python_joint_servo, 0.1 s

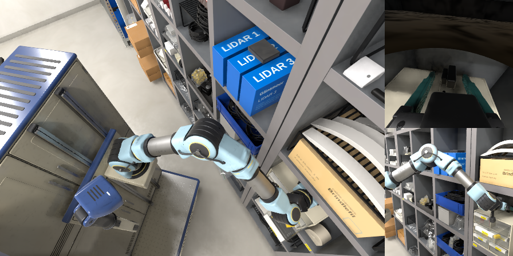R joints 80 53 -25 83 109 63 -125, 277 -896 1072, 71 -60 -38, -65 -76 0, 65. Torso joints 730. Camera -53 -576 1927, 44 24 -87, 29 -95 -12
arm.servo_j([1.392, 0.920, -0.437, 1.447, 1.900, 1.099, -2.174])
arm.gripper.move(0.065)
torso.move(0.730)

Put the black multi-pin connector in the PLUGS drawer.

arm.servo_j([1.384, 0.935, -0.431, 1.418, 1.907, 1.080, -2.161])
